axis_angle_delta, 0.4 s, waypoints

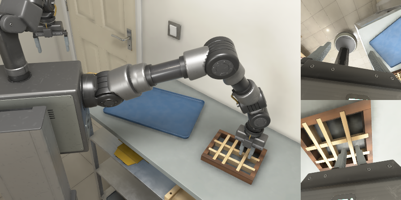R -9 -791 62, 0 0 -100, -67 -74 0, 26. L 457 -22 340, 0 0 -100, 0 -100 0, 110. Base. Camera -700 -297 938, 77 -11 -62, -13 -99 1

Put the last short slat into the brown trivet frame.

right position: -0.1 1.1 5.6; rotation: -0.17 0.08 -0.98 0.3; gripper: 8.3
left position: 0.0 0.1 0.0
base: 0.0 0.0 0.0
